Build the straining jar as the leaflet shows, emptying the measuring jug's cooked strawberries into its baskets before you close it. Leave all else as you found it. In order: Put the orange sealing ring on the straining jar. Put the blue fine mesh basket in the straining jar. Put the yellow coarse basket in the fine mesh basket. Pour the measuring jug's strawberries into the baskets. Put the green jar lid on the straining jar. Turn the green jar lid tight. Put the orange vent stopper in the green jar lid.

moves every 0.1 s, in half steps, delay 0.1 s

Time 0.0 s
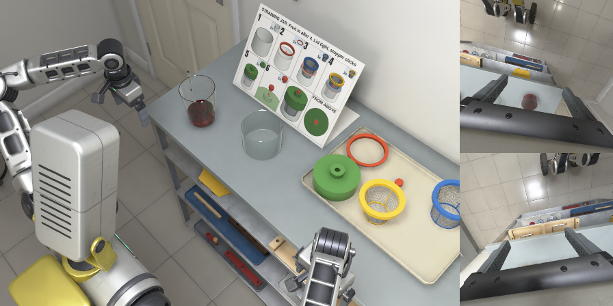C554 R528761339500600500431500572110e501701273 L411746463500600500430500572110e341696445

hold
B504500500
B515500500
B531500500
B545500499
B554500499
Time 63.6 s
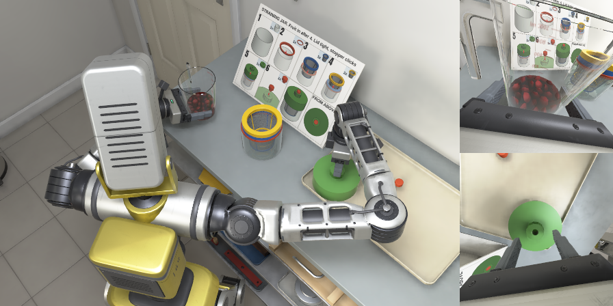C554 R555783436500600500472500404064e562729364 L457788508589526536537503407100e358793440

L514488501508500503500
L516486503510500503500
L516486503510500503500
L516486505510500503500
L518486503512500505500
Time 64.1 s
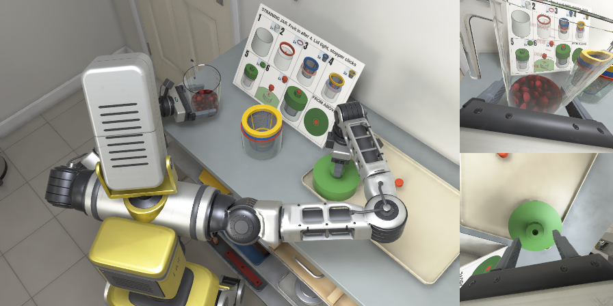C554 R555783436500600500472500404064e562729364 L461785509589526538537511408100e361793442

L522484503512500505500
L522484503512500505500
L522484503514500505500e515494513
L524486504516500505500e515496511
L526486502516500505500e519498509
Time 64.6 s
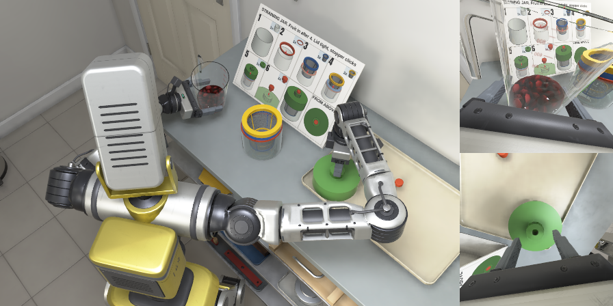C554 R555783436500600500472500404064e562729364 L466782510587526541536523409100e365792445

L526484500514500505500e521498509
L526484500514500505500
L526484502516500505500
L526484504518500505500
L528484504516500505500
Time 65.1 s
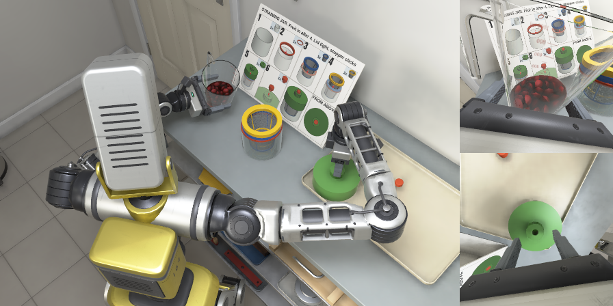C554 R555783436500600500472500404064e562729364 L474778510586524545534537414100e371792447

L528482502516500507500
L528480500516500507500
L526484498516500505500
L526488498516500505500
L526490498516500505500
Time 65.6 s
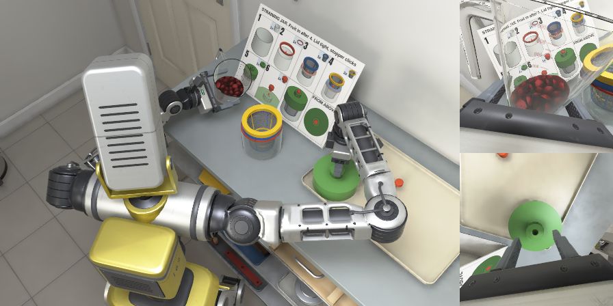C554 R555783436500600500472500404064e562729364 L481774511585523548532551420100e378790449

L524490500516500505500
L522490499516500505500
L518490499514500505500
L516488499514500505500
L514488499514500505500e508492507
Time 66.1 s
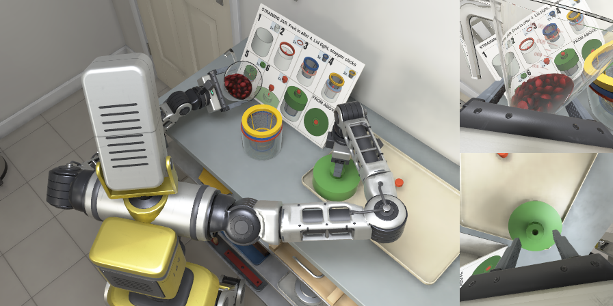C554 R555783436500600500472500404064e562729364 L487772511584520551528564428100e384790450

L512490501512500505500
L508492501512500505500
L508492499510500503500
L508492499510500503500
L506492498510500503500
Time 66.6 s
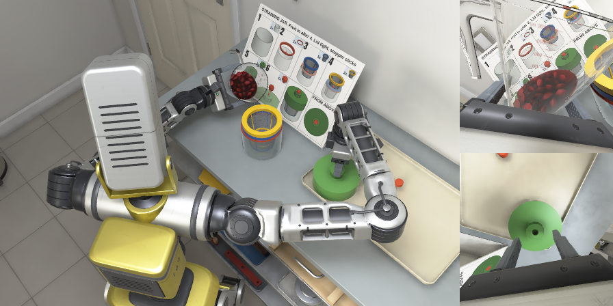C554 R555783436500600500472500404064e562729364 L491770511583518553525572436100e386788451

L504492500508500503500
L504494500506500502500
L504496500506500502500
L502496500
L500496500504500500500
